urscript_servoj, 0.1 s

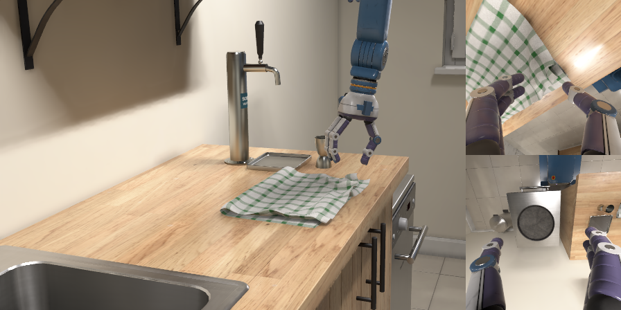R joints 164 1 84 -1 -79 -90, 533 -233 1334, 0 0 -100, 0 100 0, 126, tips 0 -75 146, 12 74 147, -12 74 147. L joints 141 14 132 -102 -18 132, 431 290 981, 15 14 -98, -73 -65 -20, 60, tips 0 39 146, 12 -38 147, -12 -38 147. Torso joints 838. Camera 76 1709 1340, 40 -88 -23, -91 -41 -4
servoj([2.8706, 0.0221, 1.4723, -0.0215, -1.3819, -1.5756]) # right
rq_move(0) # right
set_thumb([0.000, -0.075, 0.146]) # right
set_index([0.012, 0.074, 0.147]) # right
set_middle([-0.012, 0.074, 0.147]) # right
servoj([2.4523, 0.2515, 2.3030, -1.7780, -0.3059, 2.3067]) # left
rq_move(134) # left
set_thumb([0.000, 0.039, 0.146]) # left
set_index([0.012, -0.038, 0.147]) # left
set_middle([-0.012, -0.038, 0.147]) # left
set_torso([0.838])

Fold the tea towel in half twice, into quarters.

servoj([2.8700, 0.0201, 1.4710, -0.0202, -1.3825, -1.5754]) # right
servoj([2.4492, 0.2895, 2.2729, -1.6143, -0.3021, 2.1214]) # left
rq_move(132) # left
set_index([0.012, -0.039, 0.147]) # left
